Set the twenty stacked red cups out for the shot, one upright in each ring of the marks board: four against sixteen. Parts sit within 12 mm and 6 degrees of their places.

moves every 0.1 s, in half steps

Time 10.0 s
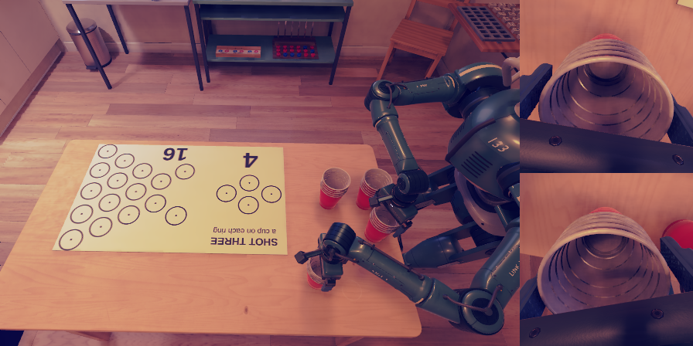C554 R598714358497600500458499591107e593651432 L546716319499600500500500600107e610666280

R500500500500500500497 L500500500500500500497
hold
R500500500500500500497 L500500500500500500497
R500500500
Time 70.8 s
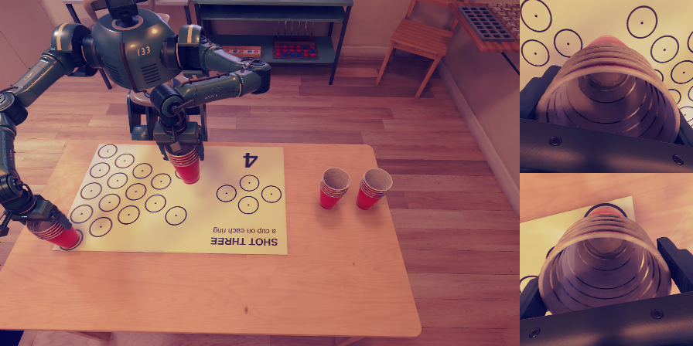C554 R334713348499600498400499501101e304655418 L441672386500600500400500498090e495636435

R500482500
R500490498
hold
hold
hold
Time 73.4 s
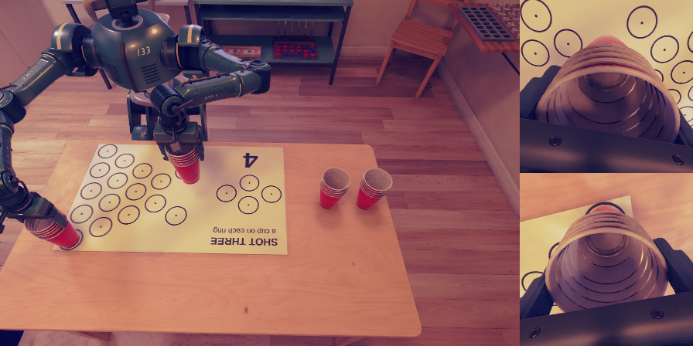C554 R333709347499600498400499501094e304653418 L441672386500600500400500498090e495636435

R500488500
R500490500
hold
hold
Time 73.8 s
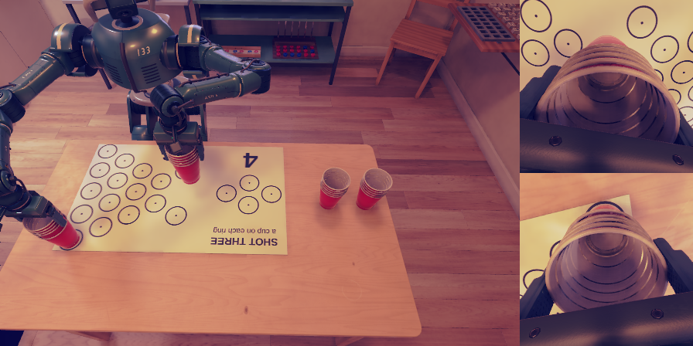C554 R333708348499600498400499501094e304652418 L441672386500600500400500498090e495636435

hold
R500488500
R500474500
R500456500
R500442498
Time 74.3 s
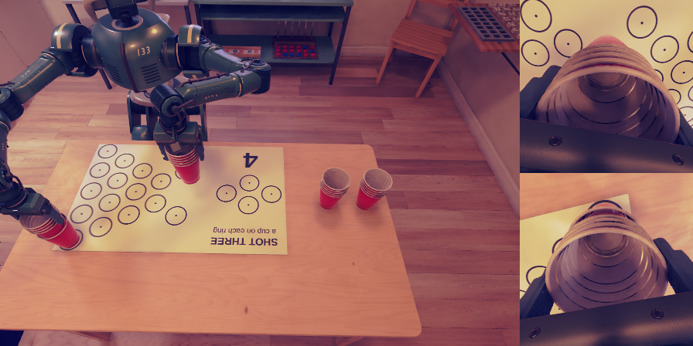C554 R333703348499600498400499501094e304649418 L441672386500600500400500498090e495636435

R502428498
R506422498
R506418500
R510422504500502500500
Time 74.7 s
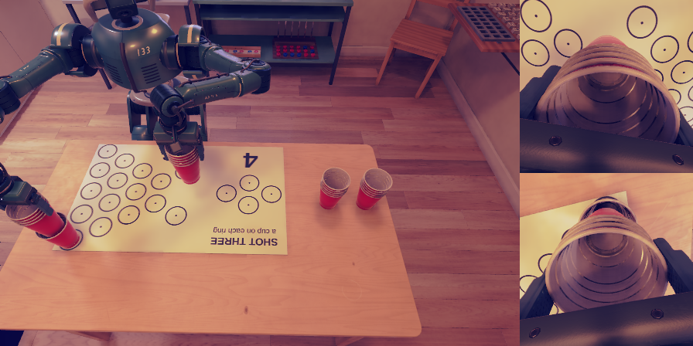C554 R334687347499600498400499501094e307642417 L441672386500600500400500498090e495636435

R520440512500508500500
R530462520500514500500
R540482526500520500500
R546492528500522500500e498488502
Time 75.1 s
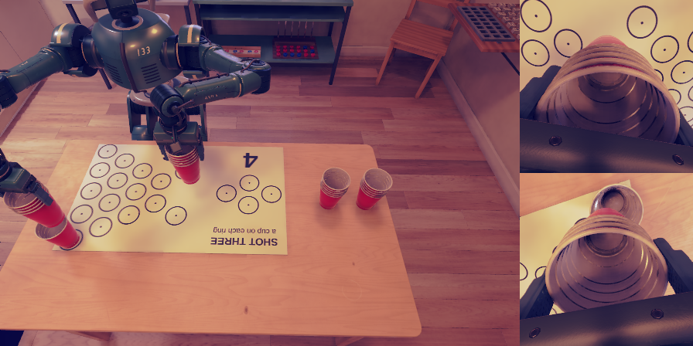C554 R340678351499600498401499510094e307637418 L441672386500600500400500498090e495636435

R548498530500522500500
R548502530500522500500
R546508528500522500500
R546514526502520500500
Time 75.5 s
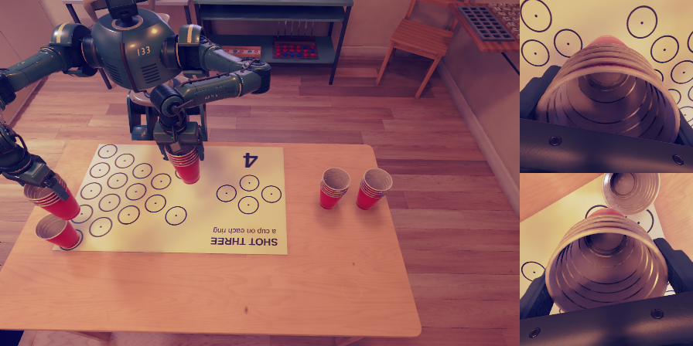C554 R350678357498600498404499526094e307636418 L441672386500600500400500498090e495636435

R536534520502516500500
R526554514500510500500
R512572506
R502578500500502498500
